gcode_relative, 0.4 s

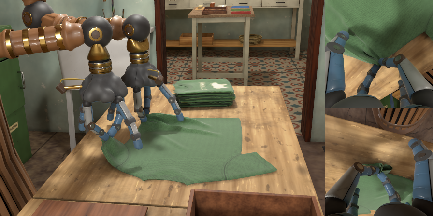R 407 -174 54, 3 -1 -100, 63 77 1, 0, tips 0 -12 174, 116 0 177, 0 7 172, -116 0 177. L 492 12 35, 4 -1 -100, -18 -98 0, 1, tips 0 12 174, 115 0 177, 0 -8 173, -115 0 177. Camera 611 -1205 500, -5 94 -34, 100 4 -3

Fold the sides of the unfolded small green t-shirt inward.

T1 G91 G1 X14.4 Y-2.2 Z31.9 A0.5 B1.1 C5.4 S0.0
T2 G91 G1 X10.0 Y-0.1 Z15.2 A0.0 B1.5 C-0.5 S0.0
